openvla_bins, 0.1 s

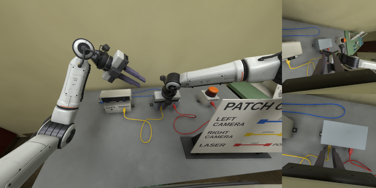R 131 90 612, -2 55 84, 100 -7 6, 26. L -3 -59 468, 74 35 58, 66 -56 -51, 29. Base. Head -4 46. Camera 556, 0 -70 -72

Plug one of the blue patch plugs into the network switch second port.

131 123 112 128 123 126 52 116 127 130 125 121 123 58 128 128 128 128 128
